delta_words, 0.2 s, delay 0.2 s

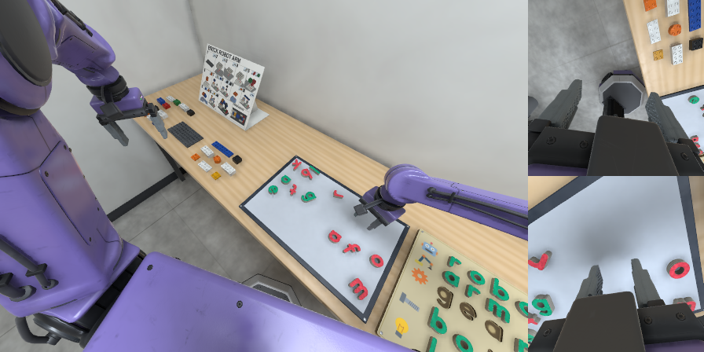R 330 547 223, 1 100 -1, 51 -2 -86, 44. L -337 335 381, 0 100 0, 96 0 29, 94. Base. Camera 603, 0 81 59, 100 0 0

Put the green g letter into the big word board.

R left 110 down 3 away 80 tipaway 1 cw 7 L right 0 tipaway 0 B500500500
